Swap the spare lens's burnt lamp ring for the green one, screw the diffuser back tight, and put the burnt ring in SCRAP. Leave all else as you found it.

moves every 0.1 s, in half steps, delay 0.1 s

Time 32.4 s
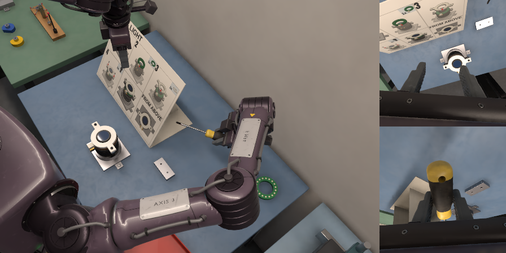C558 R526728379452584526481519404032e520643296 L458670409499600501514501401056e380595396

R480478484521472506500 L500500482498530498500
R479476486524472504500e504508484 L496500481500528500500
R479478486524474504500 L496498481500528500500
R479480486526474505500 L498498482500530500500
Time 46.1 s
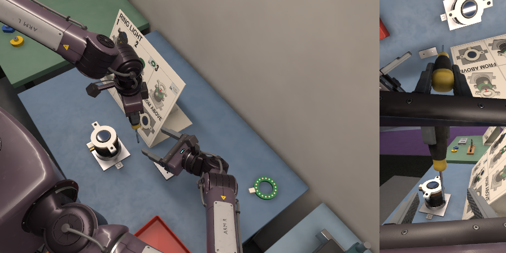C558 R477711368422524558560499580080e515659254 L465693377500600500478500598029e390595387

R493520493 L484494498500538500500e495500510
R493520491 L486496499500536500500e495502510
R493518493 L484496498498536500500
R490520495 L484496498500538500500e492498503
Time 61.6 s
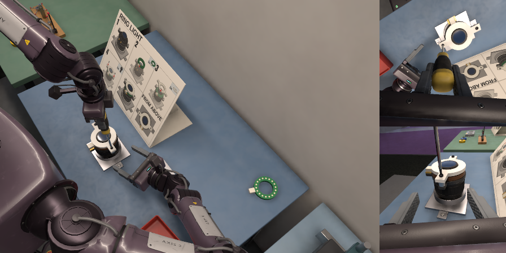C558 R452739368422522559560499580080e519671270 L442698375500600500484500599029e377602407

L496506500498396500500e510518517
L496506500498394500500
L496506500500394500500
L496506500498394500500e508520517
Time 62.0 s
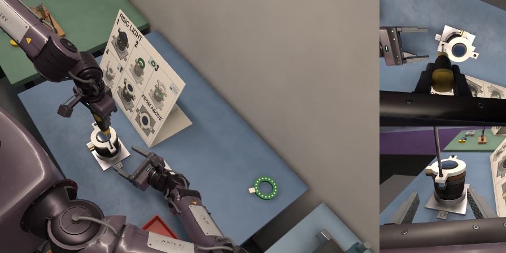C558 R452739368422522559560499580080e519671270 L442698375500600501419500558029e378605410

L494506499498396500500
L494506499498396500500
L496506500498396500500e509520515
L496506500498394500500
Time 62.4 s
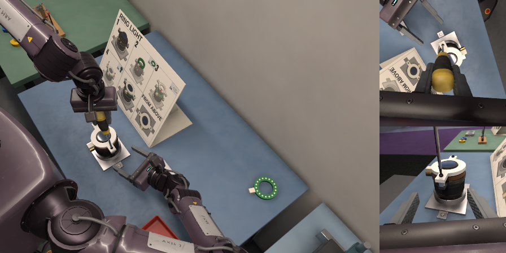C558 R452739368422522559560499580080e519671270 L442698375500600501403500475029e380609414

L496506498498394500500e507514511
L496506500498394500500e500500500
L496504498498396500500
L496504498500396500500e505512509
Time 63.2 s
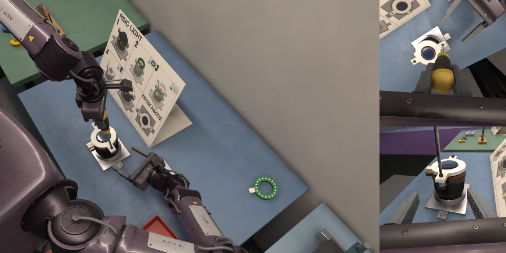C558 R452740368422522558560499580080e519671270 L442698375500600500505500400029e380610415

L498496500
L498492500
L498488498
hold
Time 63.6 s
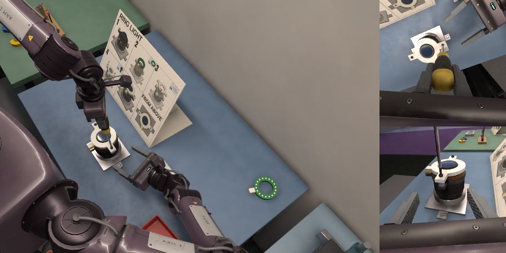C558 R452739368422522558560499580080e519672270 L442697375500600500514500401029e380610415

hold
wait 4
L498500500
hold
hold
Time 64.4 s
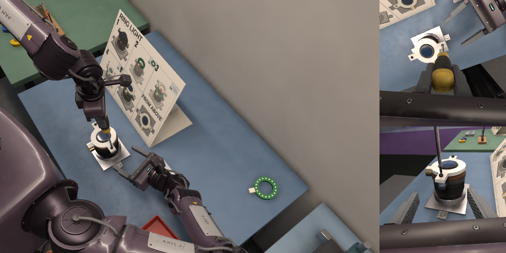C558 R452739368422522559560499580080e519671270 L442696374500600500514500401029e380610415

hold
L496498500500522500500
L496498500500548500500e499488492
L496498500500574500500
L496500502500594500500e495486487
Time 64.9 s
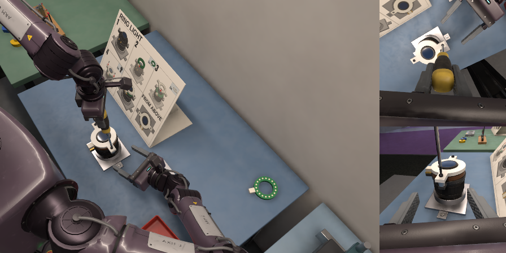C558 R452739368422522559560499580080e519671270 L442696374500600500497500400029e380609414

L496500500500602500500
L496498500500604500500e494484483
L498498500500606500500
L498498500500606498500
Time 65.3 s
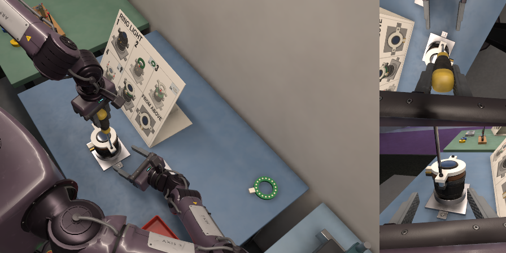C558 R452740368422522558560499580080e519671270 L442696375500600500430500429029e378606411

L496498500500604498500e494482483
L496498500502604500500
L496498500502604500500
L496498500500606500500e492486483
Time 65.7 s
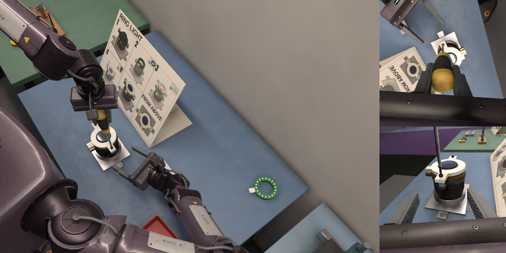C558 R452739368422522559560499580080e519671270 L442696375500600501400500501029e377602407

L496498502500606500500
L496498500500604500500e492484479
L496498498498604500500
L498498498500606498500
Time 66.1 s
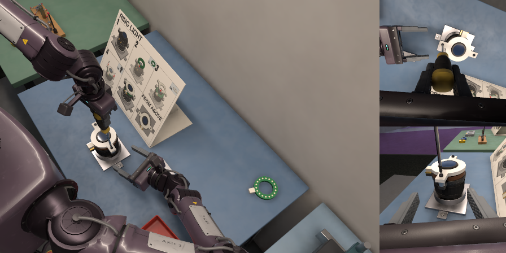C558 R452739368422522558560499580080e519671270 L442696375500600500438500579029e374598402

L498498500500606498500e494484477
L496498500500604500500
L496500500500604500500e502498496
L496500500500604500500
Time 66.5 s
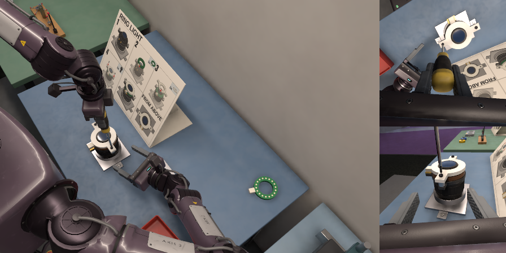C558 R452739368422522559560499580080e519671270 L443696375500600500504500600029e373595399

L496498502500606500500e504502502
L496498500500606500500
L496498498500604500500e504502500
L496498500500600500500e504504502
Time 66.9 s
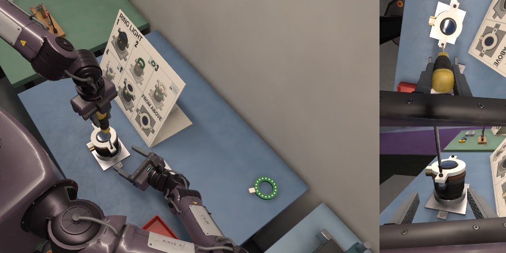C558 R452739368422522559560499580080e519671270 L442696375500600500574500567029e373595399

L496500500500574500500
L496500500500544500500
L496504500500520500500
L496506500500506500500
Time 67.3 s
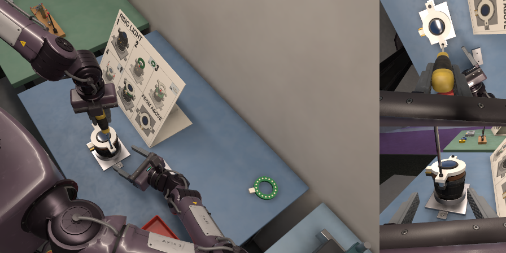C558 R452739368422522558560499580080e519671270 L442697374500600500599500515029e373595398

L494508499
L496508500
L496504500500500500500
hold
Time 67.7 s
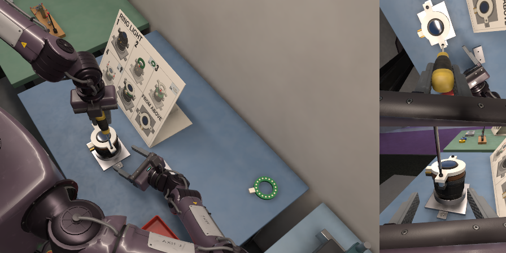C558 R452739368422522559560499580080e519671270 L442698374500600500599500514029e374595399

hold
L496506500500478500500
L498506500500452500500
L498506502500426500500
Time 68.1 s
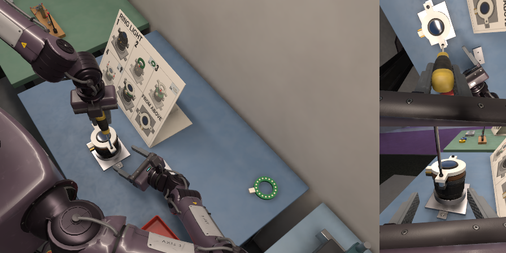C558 R452739368422522559560499580080e519671270 L442698374500600500598500520029e374596399

L498506502498406500500
L496506502500398500500e510518523
L496506500500396500500
L496508500500394500500e510516521
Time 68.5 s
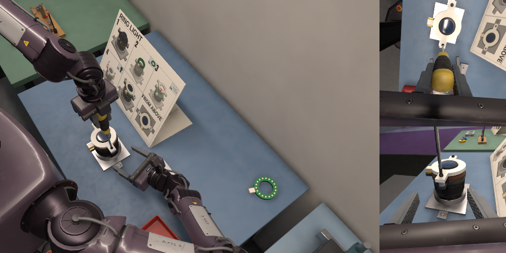C558 R452740368422522559560499580080e519671270 L442698374500600500566500575029e376599403

L494508499500394500500e510516519
L496508502500396500500e510520521
L496508502500396500500e512520521
L496508502500394500500e512520521
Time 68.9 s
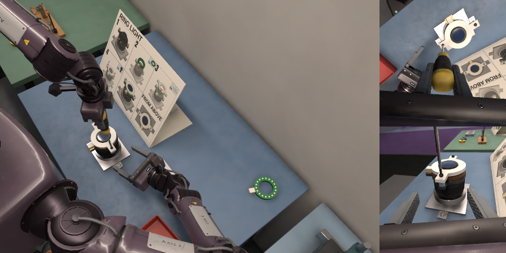C558 R451740368422522559560499580080e519672270 L442698375500600500494500600029e377602407

L496508500500394500500e512520519
L496508500500394500500e512520517
L496508500500396500500e512520519
L496508500498394500500e510520519
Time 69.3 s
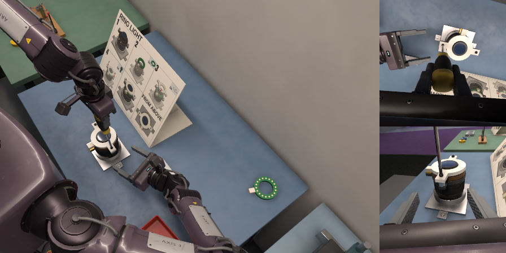C558 R452740368422522558560499580080e519672270 L442698375500600501425500566029e378605410

L496508500498394500500e508520517
L496508500498396500500e510522517
L496508500498396500500e510522515
L496508500498394500500e510520515
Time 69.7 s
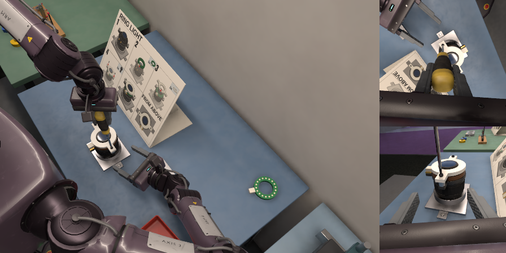C558 R451740368422522558560499580080e519671270 L442698375500600501400500494029e380609413

L498508500500394500500e505508507
L498508498498396500500e502502500
L496508498500396498500e504508504
L496508498500396498500e505510509
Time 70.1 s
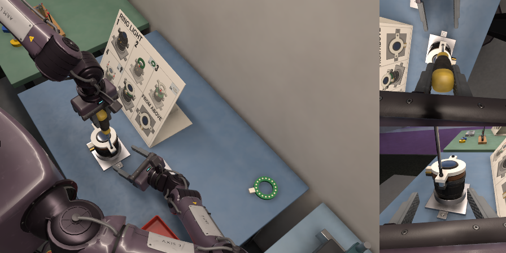C558 R451739368422522558560499580080e519671270 L442698375500600501441500419029e381610414

L498508500498398498500e500500502
L498508500498416500500
L498508500498440500500
L498504500498466498500e500506504
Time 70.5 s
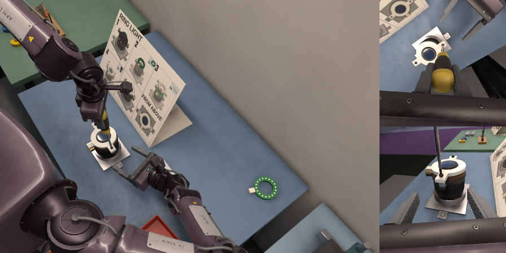C558 R452739368422522559560499580080e519671270 L442698374499600501505501400029e381610415

L498500498
L498494498
L498490498
hold
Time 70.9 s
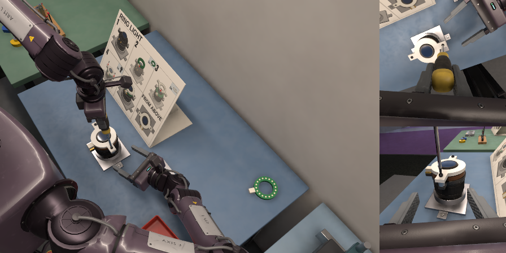C558 R452739368422522558560499580080e519671270 L442697374499600500514500401029e380610415

L496496500
hold
hold
L496498502500522500500
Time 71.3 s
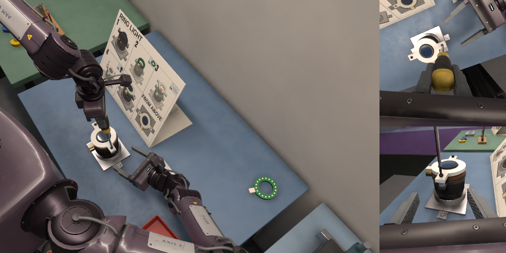C558 R452739368422522559560499580080e519671270 L442696374500600500514500401029e380610415

L496498502500548500500
L496498500500574500500e497488490
L496500500502594500500
L494500499502602500500
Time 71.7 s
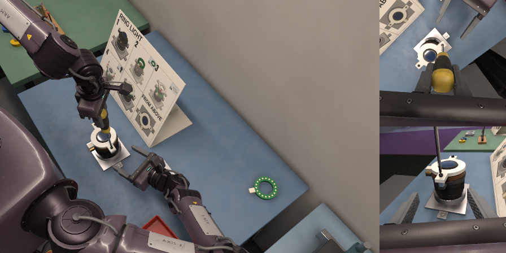C558 R452739368422522558560499580080e519671270 L442696375500600500462500407029e379608413

L494500497500604500500e491486485
L496500500500604500500
L498498500500604498500
L498498500500606500500e494482483
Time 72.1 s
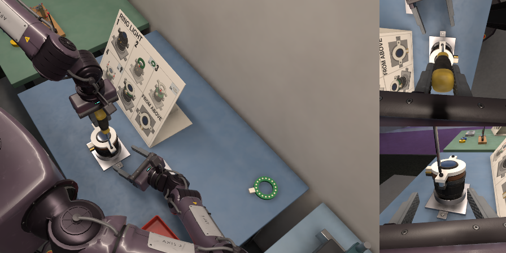C558 R452739368422522558560499580080e519672270 L442696375500600500412500453029e378605411

L498498500500606500500
L498498500500604500500
L496500500500604498500e494482481
L496500500500606498500
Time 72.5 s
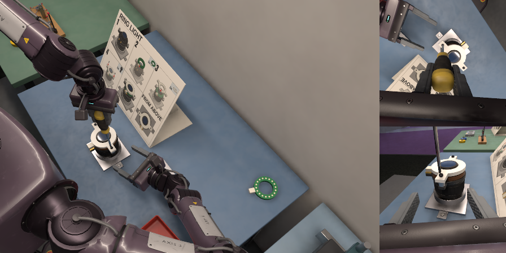C558 R452739368422522559560499580080e519671270 L442696375500600500408500539029e376601406

L496498502500606500500
L498498502500604500500e496486479
L498498500500604500500
L496498500500606498500
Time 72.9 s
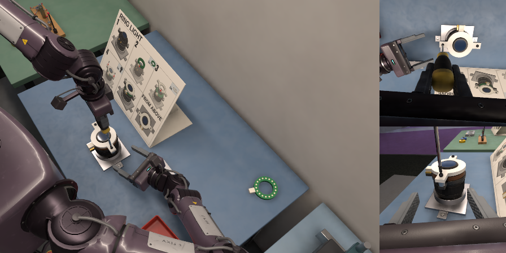C558 R452740368422522558560499580080e519671270 L442696375500600500464500593029e374597402

L496498500500606498500e494484477
L496500500500604500500e499490486
L496498500500604500500e502500496
L496498500500606500500e504504504
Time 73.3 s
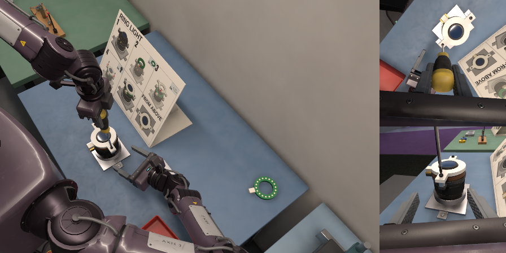C558 R452739368422522559560499580080e519671270 L442697375500600500533500595029e373595399

L496498500500606500500e504502502
L496500500500606500500
L496500500500600500500e504504502
L496498500500574500500
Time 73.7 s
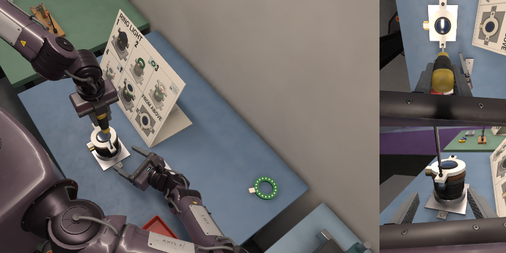C558 R452739368422522558560499580080e519671270 L442697375500600500591500542029e373595398

L498498502500544500500
L498502502500520500500
L498506498
L496508498
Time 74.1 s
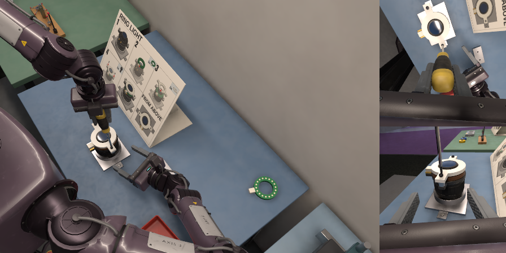C558 R452739368422522559560499580080e519671270 L442697375500600500599500514029e373595399

L496508500
L496506500
hold
hold
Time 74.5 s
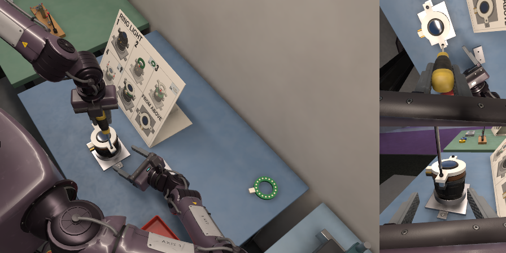C558 R451739368422522559560499580080e519671270 L442698374500600500599500515029e374596399

L498506500500478498500
L498506500500454498500
L498506502500428498500
L496506502500406498500
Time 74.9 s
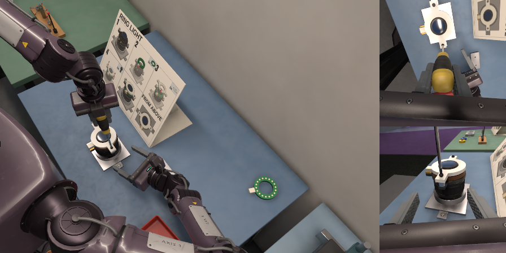C558 R452739368422522559560499580080e519671270 L442697374500600500589500545029e375597401

L496506500500396498500
L496506500500394500500e510516521
L496506502500394500500
L496506502500396500500
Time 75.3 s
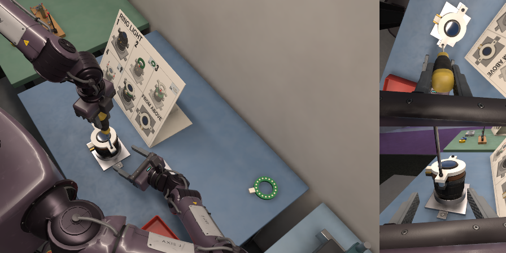C558 R452739368422522559560499580080e519671270 L442697374500600500532500595029e376601406

L496506502500396500500e510518521
L496508500500394500500
L496508500500394500500
L498508500500394500500e510518517
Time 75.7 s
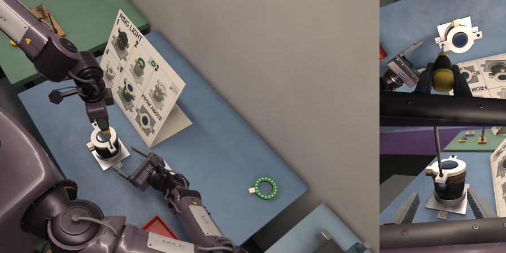C558 R451739368422522559560499580080e519671270 L442697375500600500465500594029e378603409

L498508500498396498500e509518515
L496508500500396498500e508520517
L496508500498394498500e508522519
L496508500498394498500e508522519
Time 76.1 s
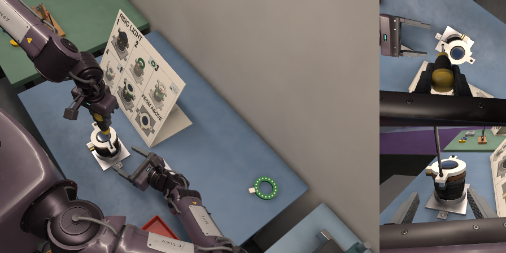C558 R451739368422522558560499580080e519671270 L442697375500600501409500542029e379606411

L498508500498396500500e510522517
L498508500498396500500e510522517
L496508498498394498500e509520515
L496508498498394498500e500504504
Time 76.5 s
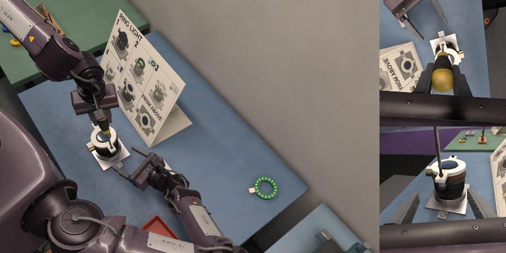C558 R452739368422522559560499580080e519671270 L442697375500600501406500465029e381610414

L498508498498396498500e500502500
L498508498498396498500e503512508
L498508500498394498500e500504504
L498508500498398498500e498502502
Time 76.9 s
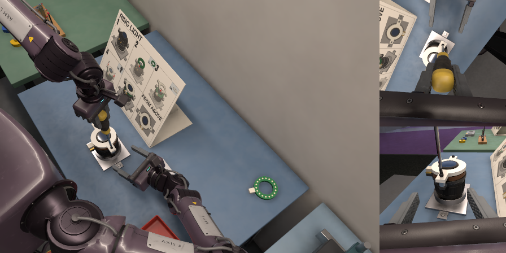C558 R451739368422522559560499580080e519671270 L442697374499600501468501405029e381610414

L496508500498418498500e499508506
L496508500498440498500
L496504500498466498500
L498500500
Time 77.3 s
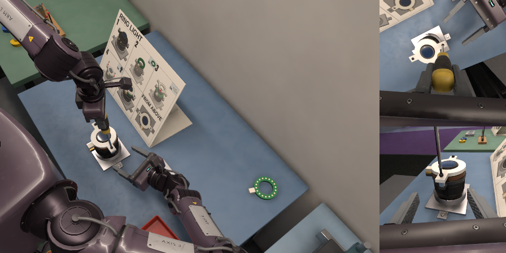C558 R451739368422522559560499580080e519671270 L442697374500600501512501401029e381610415

L498496500
L498492500
hold
hold
